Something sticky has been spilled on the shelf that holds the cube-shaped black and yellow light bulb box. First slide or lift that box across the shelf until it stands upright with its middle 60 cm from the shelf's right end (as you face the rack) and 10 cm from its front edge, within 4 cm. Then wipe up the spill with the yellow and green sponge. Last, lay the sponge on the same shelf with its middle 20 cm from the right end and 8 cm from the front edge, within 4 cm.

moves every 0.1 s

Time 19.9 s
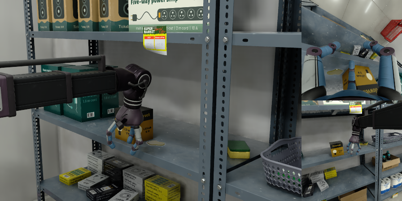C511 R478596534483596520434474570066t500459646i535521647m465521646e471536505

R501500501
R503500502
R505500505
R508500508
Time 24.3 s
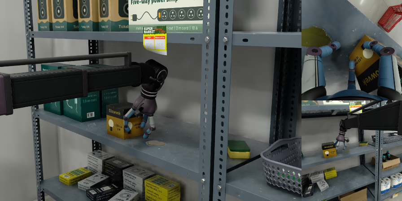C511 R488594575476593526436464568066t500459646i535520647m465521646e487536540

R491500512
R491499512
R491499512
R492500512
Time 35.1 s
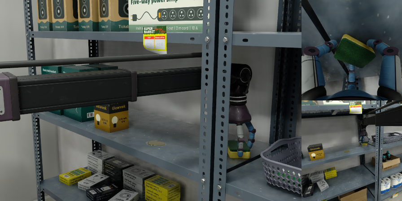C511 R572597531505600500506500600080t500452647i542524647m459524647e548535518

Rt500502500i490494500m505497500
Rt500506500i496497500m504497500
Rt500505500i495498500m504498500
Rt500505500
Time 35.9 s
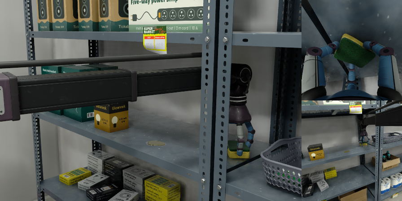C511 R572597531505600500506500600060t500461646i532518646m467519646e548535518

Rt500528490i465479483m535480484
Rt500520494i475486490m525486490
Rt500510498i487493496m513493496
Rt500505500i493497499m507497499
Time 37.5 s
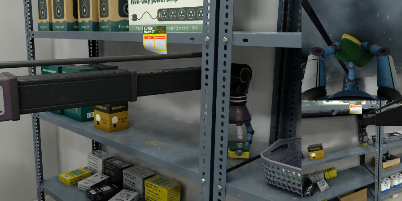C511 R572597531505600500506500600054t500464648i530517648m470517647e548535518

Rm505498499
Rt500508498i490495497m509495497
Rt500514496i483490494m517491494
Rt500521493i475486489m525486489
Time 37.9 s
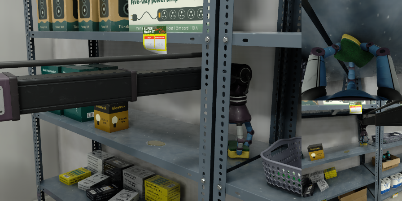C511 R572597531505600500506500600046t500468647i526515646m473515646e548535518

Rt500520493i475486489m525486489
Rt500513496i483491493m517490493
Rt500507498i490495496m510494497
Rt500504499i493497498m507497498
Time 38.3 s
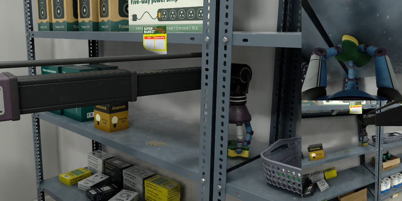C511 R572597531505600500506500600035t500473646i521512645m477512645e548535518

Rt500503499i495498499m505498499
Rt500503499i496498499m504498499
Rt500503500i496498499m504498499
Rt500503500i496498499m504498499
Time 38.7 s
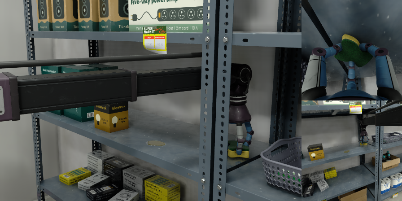C511 R572597531505600500506500600045t500469647i526514647m473515647e548535518

Rt500503500i496498499
Rm505497499
R501499500t500504499i495498499m505497499
R501495500e501495499
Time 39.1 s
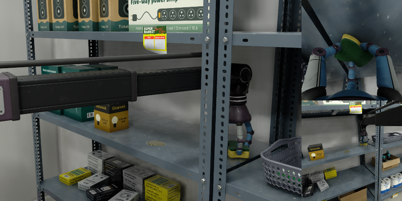C511 R573596531505600500506500600049t500467648i528516648m471516648e548535518

R500491500e501491499
R500490500i494497498m505497498e501490499
Rt500504499
hold
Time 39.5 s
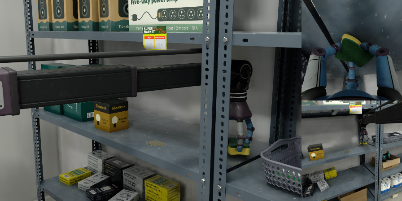C511 R573594531505600500506500600051t500466648i529517648m470517648e548532518

hold
R498500499500501500500
R495500498
R491500497500503500500
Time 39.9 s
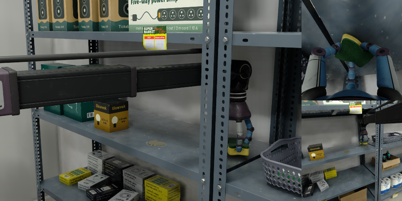C511 R572594530505600500506500600052t500466648i529517648m470517648e548532518

R488500496500504500500
R485500494500505500500i494496498
R483500492500506500500
R479500492500507500500
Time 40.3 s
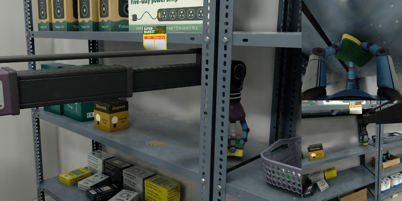C511 R566594528505600500513500599052t500466648i529517648m470517648e543532516

R476500492500509500500
R474500492500509500500
R473500493500510500500
R472500494500510501500
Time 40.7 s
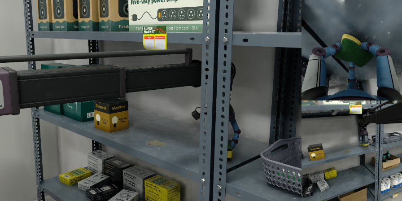C511 R557594526505600499524500597052t500466648i529517648m470517648e534532513

R471500497500511501500
R471500499500512500500
R471500501500512500500
R472500504500512500500
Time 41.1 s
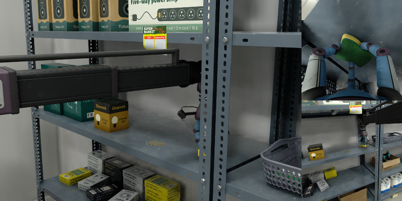C511 R547594525505600498538500592052t500466648i529517648m470517648e524532512

R472500506500512500500
R473500507500512500500
R473500508500511500500
R474500510500511500500
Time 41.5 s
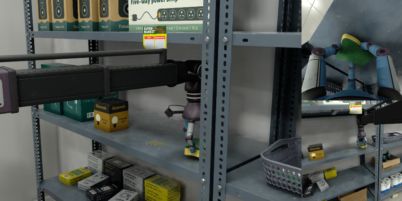C511 R537594528505600498551500586052t500466648i529517648m470517648e515532514

R474500512500510500500
R476500513500510500500
R476500515500509500500
R478500517500509500500
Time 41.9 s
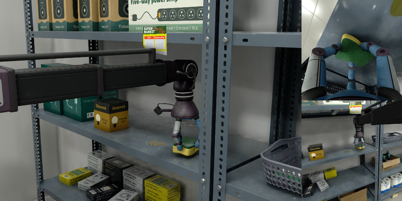C511 R528594533505600497561500579052t500466648i529517648m470517648e507532518

R479500518500508501500
R480500520500508501500
R480500521501507500500
R482500520501506500500
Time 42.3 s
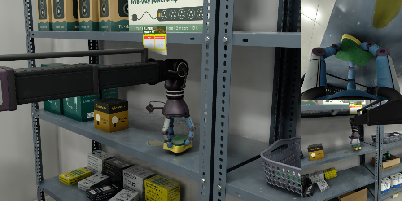C511 R521594540504600497568500573052t500466648i529517648m470517648e501532525

R483500518500505500500
R487500514500505500500
R490500512500504500500
R492500510500503500500
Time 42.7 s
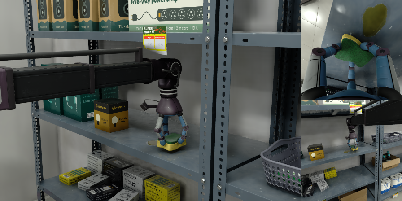C511 R516594545504600497572499569052t500466648i529517648m470517648e496532529

R494500508
R497500505500501500500
hold
R500500500
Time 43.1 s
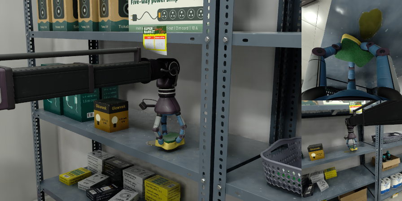C511 R515594547504600496573500568052t500466648i529517648m470517648e495532532

hold
hold
hold
R500501500
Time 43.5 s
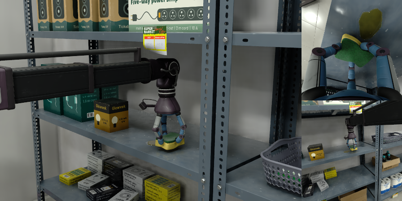C511 R515594547504600497573500568052t500466648i529517648m470517648e495532531

R500502500
R500503500
R500504500
R500505500
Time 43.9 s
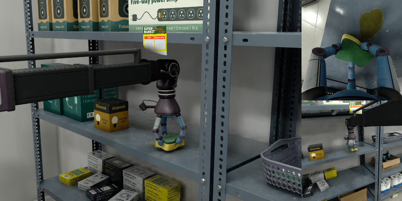C511 R515595547504600497573500568052t500466648i529517648m470517648e495533531

R500505500
R500505500
R500505500
R500504500
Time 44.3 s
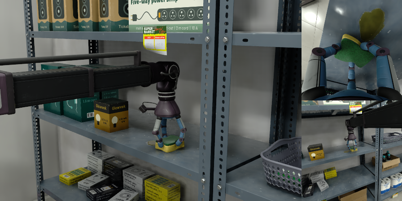C511 R515597547504600497573500568052t500466648i529517648m470517648e495535532

R500504500
R500503500
hold
hold
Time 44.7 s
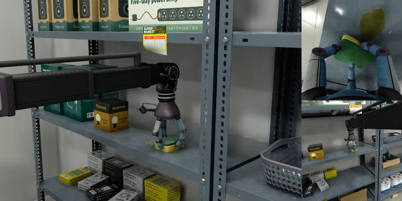C511 R515598547504600497573499568052t500466648i529516648m470517648e495536532

Rm507496499
Rt500505498i493496498
Rm508496498
hold
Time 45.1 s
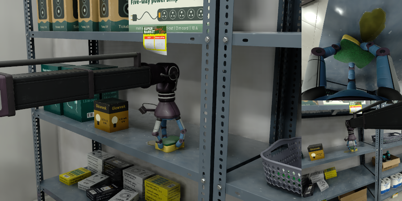C511 R515598547504600497573499568052t500466647i529516648m470517648e495536532

Rt500508498i490494497m511494497
Rt500510498i487493496m514492496
Rt500514496i483490494m518490494
hold
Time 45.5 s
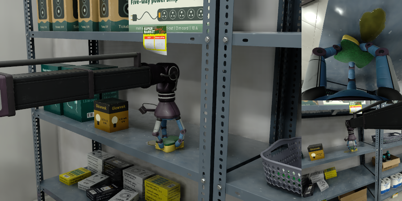C511 R515598547504600497573499568043t500470646i525514647m474515647e495536532

Rt500508498i488493496m512493496
Rt500505499i492496498m508495498
Rt500503499i494497498m506496498
Ri495498499m505497499
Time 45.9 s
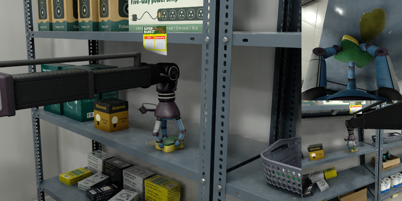C511 R515598547504600497573499568044t500469647i525514647m474515647e495536532

Rt500503500i496498499m505497499
Rm505497499
Rt500503500i495497499m505497499
Rt500504499
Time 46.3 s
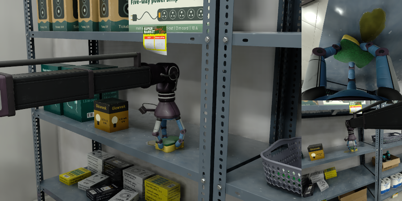C511 R515598547504600497573499568048t500467648i527515648m472516648e495536532

Ri495497499m505497499
hold
Rt500504499
Ri495497498
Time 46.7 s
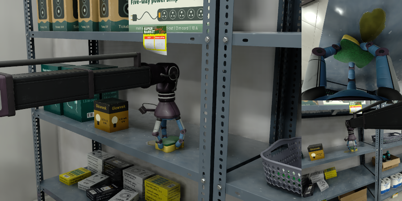C511 R515598547504600497573499568050t500466648i528516648m471517648e495536532

hold
hold
hold
hold
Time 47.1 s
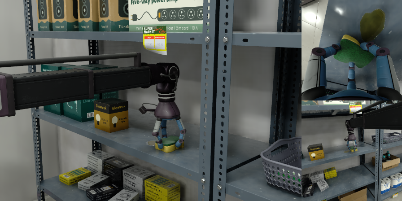C511 R515598547504600497573499568051t500466648i529516648m471517648e495536532

R499500501
R498500502
R496500504
R494500507i494497499
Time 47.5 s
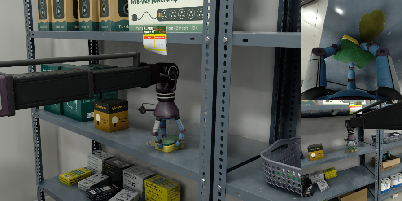C511 R514598547504600496573499568051t500466648i528516648m470517648e495536532

R492500509
R491500511
R489501511
R489501512
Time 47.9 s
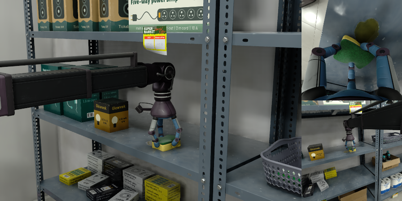C511 R511598551504600496573499568051t500466648i528517648m470517648e492536535

R489500512
R489500512
R489500512
R489500512
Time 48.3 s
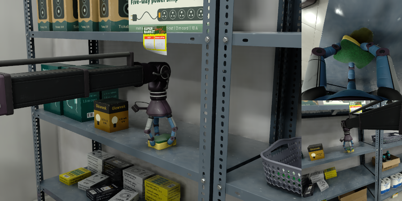C511 R508598554504600496573499568051t500466648i528517648m470517648e489536538

R489501512m507497498
R489501512
R489500512
R489500512
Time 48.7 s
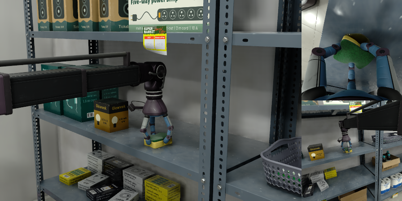C511 R504598558504600496573499568052t500466648i528517648m469517648e486536541

R489500513
R489501512
R490501512
R490501512
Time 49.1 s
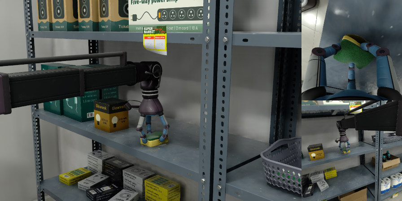C511 R501598562504600496573499568052t500466648i528517648m469517648e483536545

R490500512
R489500512
R489500512
R489500512
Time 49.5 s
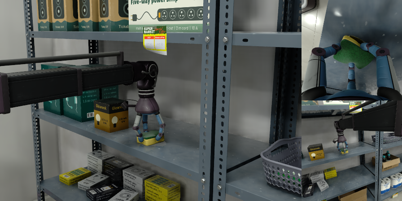C511 R497598566504600496573499568052t500466648i528517648m469518648e480536548

R489500512
R489500512
R489500512
R490500512
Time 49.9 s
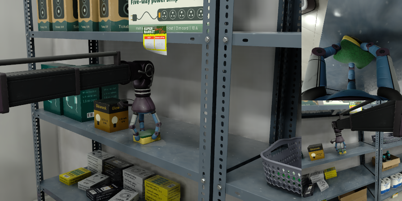C511 R494598570504600496573499568052t500466648i528517648m469518648e476536552

R491500511
R492500509
R493500507
R494500506
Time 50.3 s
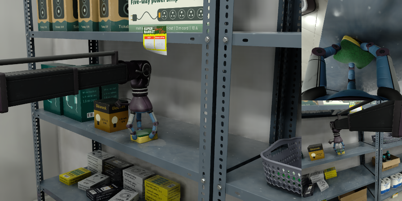C511 R491598572504600496573499568052t500466648i528517648m469518648e474536554

hold
hold
hold
hold
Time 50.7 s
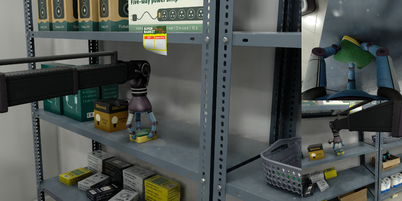C511 R491598573504600496573499568052t500466648i528517648m469518648e474536555

hold
hold
hold
hold
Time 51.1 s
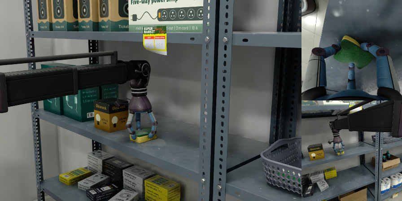C511 R491598573504600496573499568052t500466648i528517648m469518648e474536555

hold
hold
hold
hold
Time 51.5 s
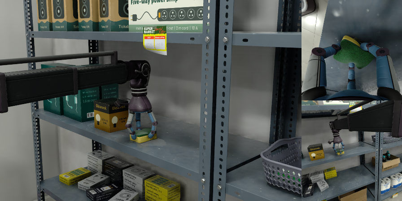C511 R491598573504600496573499568052t500466648i528517648m469518648e474536555

hold
hold
hold
hold
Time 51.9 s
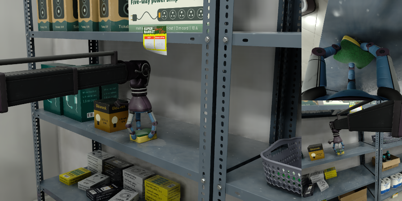C511 R491598573504600496573499568052t500466648i528517648m469518648e474536555

hold
hold
hold
hold
